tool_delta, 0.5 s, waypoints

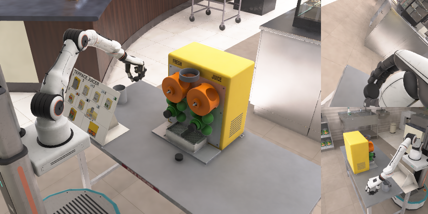R -174 1051 1918, 10 99 -3, 84 -6 54, 33, tips 21 37 177, 34 92 178, 9 91 177, -14 58 82, -31 58 74. Base. Camera 1135, -1 56 83, 100 1 0

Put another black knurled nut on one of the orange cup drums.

R505533458482482483485t502515497i498491498m500494498r500503497l500501498 B500500500
